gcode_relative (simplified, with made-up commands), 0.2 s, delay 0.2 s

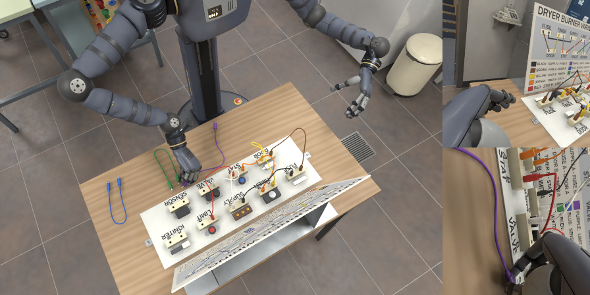R 470 -363 14, 29 -50 -81, 88 47 3, 0, tips 14 36 125, 16 58 126, 7 44 71, -10 40 62, -21 39 56. L 539 236 140, -16 -79 -59, -96 25 -9, 96, tips 15 12 123, 21 -106 124, 4 -106 125, -13 -107 122, -28 -104 102. Camera 941 -442 1131, -42 20 -89, 51 86 -4

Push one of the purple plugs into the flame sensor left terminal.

T1 G91 G1 X0.0 Y-0.8 Z-1.3 A-0.2 B0.2 C0.0 S0.1
